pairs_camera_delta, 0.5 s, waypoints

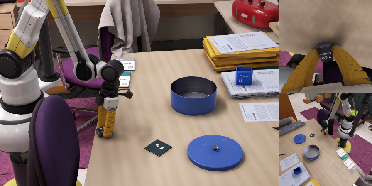R -139 153 1770, -15 90 41, 43 43 -79, 36. Camera 1007, -3 -87 -49

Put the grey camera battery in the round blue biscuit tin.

position x=+9 y=-75 z=-36 grip=-33
